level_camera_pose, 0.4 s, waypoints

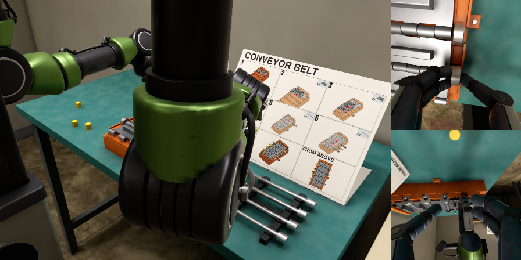R 12 405 721, -55 72 43, -61 1 -79, 45, tips 0 -32 145, 12 31 146, -12 31 146. L -106 455 785, -7 99 7, 75 10 -66, 9, tips 0 13 144, 12 -13 146, -12 -13 145. Base. Camera 1379, 0 50 87, 100 0 0
R503601430445572543439501421045t500500500i500500500m500500500 L473614446493599507575510434009t500500500i500500500m500500500 B500500500

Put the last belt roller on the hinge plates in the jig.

R503601430445572543439501421046t500501500 L474614445489599510574515434000t500489495i500509497m500508498
